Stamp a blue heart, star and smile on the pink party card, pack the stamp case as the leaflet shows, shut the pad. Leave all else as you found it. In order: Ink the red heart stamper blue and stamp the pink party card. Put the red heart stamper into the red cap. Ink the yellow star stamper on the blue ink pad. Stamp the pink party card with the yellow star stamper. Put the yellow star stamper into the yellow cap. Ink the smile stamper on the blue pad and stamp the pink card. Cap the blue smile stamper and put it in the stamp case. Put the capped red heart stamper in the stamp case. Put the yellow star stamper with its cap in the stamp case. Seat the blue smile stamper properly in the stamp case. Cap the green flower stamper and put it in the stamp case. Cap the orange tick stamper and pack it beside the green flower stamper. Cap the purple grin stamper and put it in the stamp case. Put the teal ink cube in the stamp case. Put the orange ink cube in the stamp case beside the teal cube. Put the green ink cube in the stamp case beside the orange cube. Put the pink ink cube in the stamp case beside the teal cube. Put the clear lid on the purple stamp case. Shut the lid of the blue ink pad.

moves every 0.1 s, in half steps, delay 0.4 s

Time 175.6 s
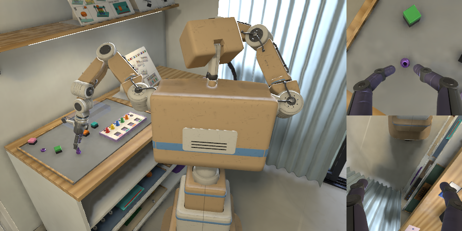C533 R560632546500600500401500514126t500426646i500574647e586568497 L376693484467594498496500600032t500525646i500476647e422594520

hold
Lt500496500i500503500
Lt500495500i500505500
Lt500495500
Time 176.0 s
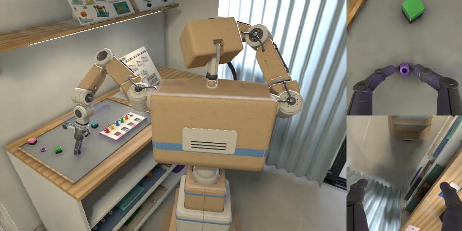C533 R560632546500600500401500514126t500426646i500574647e586568497 L375699484467594499496500600032t500525646i500476647e420598520

Lt500495500i500505500
Lt500495500i500505500
Lt500495500i500505500
Lt500495500i500505500
Lt500499500i500502500
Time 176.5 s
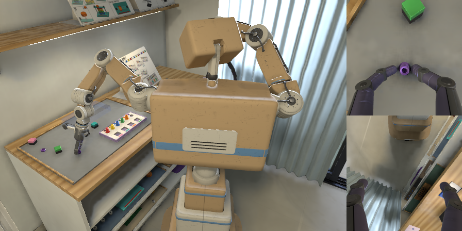C533 R560632546500600500401500514126t500426646i500574647e586568497 L375699484467594499497500600022t500520646i500480647e420598520

Lt500495498i500508497
Lt500489495i500517493
Lt500483492i500524488
Li500523489
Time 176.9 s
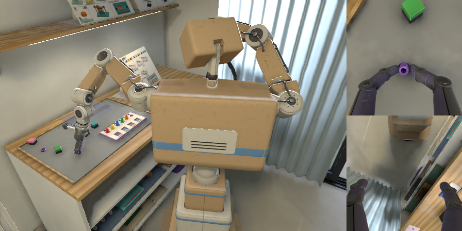C533 R560632546500600500401500514126t500426646i500574647e586568497 L375699484467594499497500600014t500515647i500484647e420598520

Li500523489
L500482496t500484493
L498462498
L482450500
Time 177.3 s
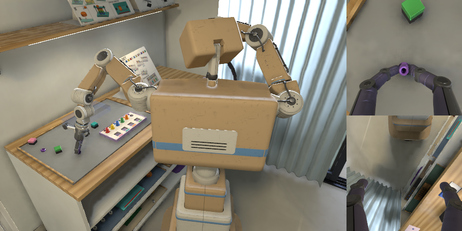C533 R560632546500600500401500514126t500426646i500574647e586568497 L375699484467594499497500600011t500514646i500486646e420598520

L457446504
L431460507
L413476509e469498473
L406486510
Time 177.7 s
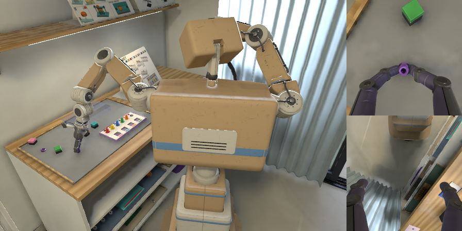C533 R560632546500600500401500514126t500426646i500574647e586568497 L373692484467594499496500600011t500513646i500486646e422594520

L406486510
L408486511
L412488511
L429490509
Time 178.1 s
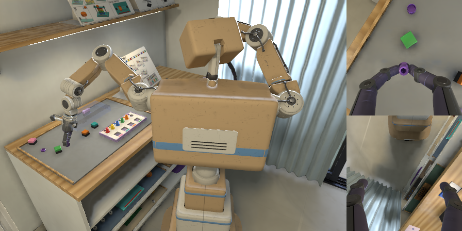C533 R560632546500600500401500514126t500426646i500574647e586568498 L358687486468595499497500600011t500513646i500486646e416592514

L449490505
L474492501
hold
hold
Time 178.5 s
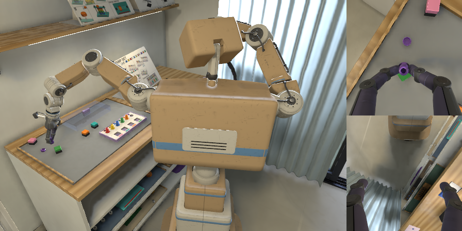C533 R560632546500600500401500514126t500426646i500574647e586568498 L336685489468595498496501600011t500513646i500486646e407596506

hold
hold
L492510497510500501500
L482522496520500500500
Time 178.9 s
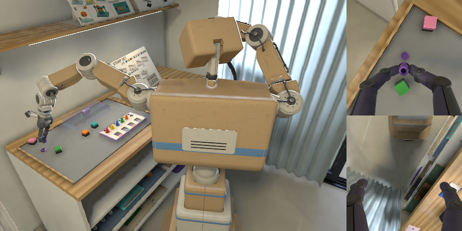C533 R560632546500600500401500514126t500426646i500574647e586568498 L333685490467594498496500600011t500513646i500486646e405597503

L477530494526500501500
L477534494528500501500
L484532496522500502500
L492526497512500501500
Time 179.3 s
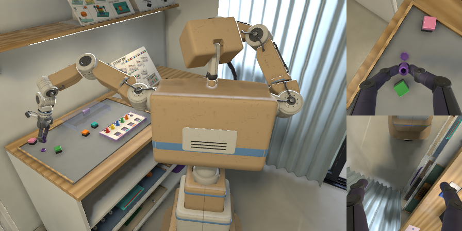C533 R560632546500600500401500514126t500426646i500574647e586568498 L331686490467594503496496600011t500513646i500486646e402598499

L500518498
L502512496
L502506496502500502500
L503500494
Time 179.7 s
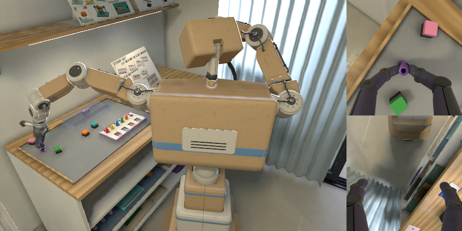C533 R560632546500600500401500514126t500426646i500574647e586568498 L327694489467593518496479598011t500513646i500486646e397604489

L503498494496500500500
L503498494490500499500
L502496500482500500500
L502498504476500500500
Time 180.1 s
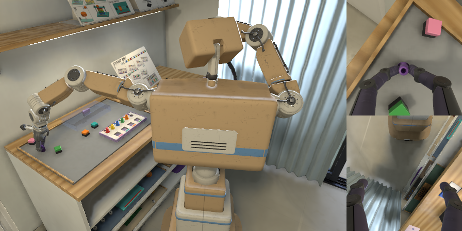C533 R560632546500600500401500514126t500426646i500574647e586568498 L326697489466592520496478597011t500513646i500486646e396605489

L503500506472500499500
L502500504474500499500
L502504502484498498500
L502508500
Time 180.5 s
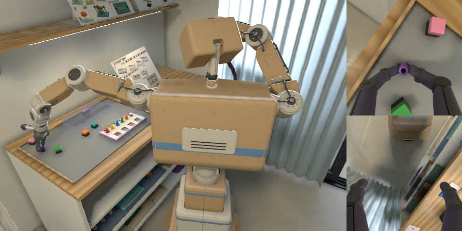C533 R560632546500600500401500514126t500426646i500574647e586568498 L326697489467594511497487599011t500513646i500486646e398605493

L502512498
L502514496t500487495
Li500524489
hold
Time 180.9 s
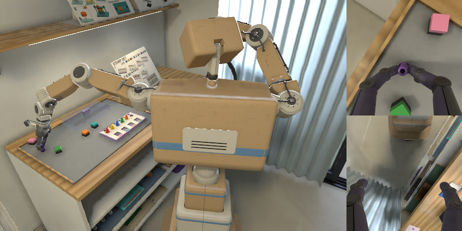C533 R560632546500600500401500514126t500426646i500574647e586568498 L326698490467594496496502600011t500512645i500485646e400606497

L500500496
L500494496
hold
L502496496
